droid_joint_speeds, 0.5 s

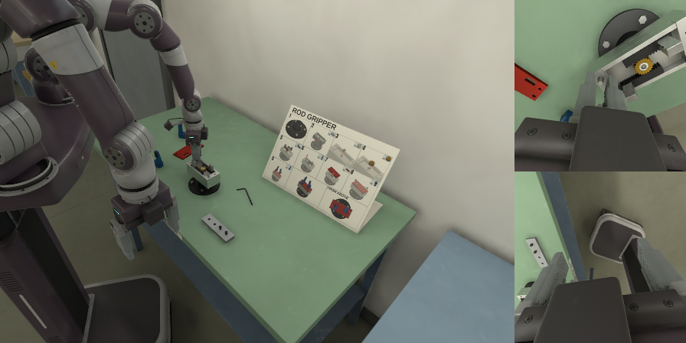R joints 31 13 21 124 0 23 26, 308 -338 1086, 0 0 -100, -84 -54 0, 94. L joints 1 42 43 81 0 15 -17, 432 197 902, 0 0 -100, -26 -97 0, 15. Torso joints 855. Base. Camera 401 -806 1602, 20 76 -62, 97 -23 3

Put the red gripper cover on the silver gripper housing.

[0.00, 0.00, 0.00, 0.00, 0.00, 0.00, 0.00, 0.00, 0.34, -0.08, 0.00, 0.06, 0.00, 0.01, 0.33, 0.15, 0.000, 0.000, 0.000, 0.000]
